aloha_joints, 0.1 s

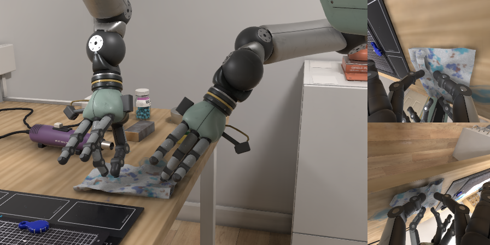R joints 50 0 -93 98 -40 -38 16, 294 288 28, 5 65 -76, -76 52 40, 15, tips 0 -15 145, 23 103 129, 0 18 146, -23 103 129. L joints 98 43 -136 101 -74 13 -93, 367 374 30, -44 19 -88, 48 -77 -41, 16, tips 0 18 145, 23 -102 129, 0 -16 146, -23 -103 129. Torso joints 709. Camera -371 639 366, 82 -48 -31, -50 -86 -1
[1.719, 0.754, -2.376, 1.756, -1.296, 0.232, -1.623, 0.13, 0.000, 0.018, 0.145, 0.023, -0.102, 0.129, 0.000, -0.016, 0.146, -0.023, -0.103, 0.129, 0.864, 0.002, -1.621, 1.703, -0.696, -0.659, 0.279, 0.12, 0.000, -0.015, 0.145, 0.023, 0.103, 0.129, 0.000, 0.018, 0.146, -0.023, 0.103, 0.129, 0.709]

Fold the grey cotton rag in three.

[1.731, 0.799, -2.366, 1.784, -1.267, 0.210, -1.618, 0.13, 0.000, 0.018, 0.145, 0.023, -0.103, 0.129, 0.000, -0.016, 0.146, -0.023, -0.102, 0.129, 0.879, -0.021, -1.621, 1.703, -0.743, -0.703, 0.307, 0.12, 0.000, -0.015, 0.145, 0.023, 0.103, 0.129, 0.000, 0.018, 0.147, -0.023, 0.103, 0.129, 0.709]
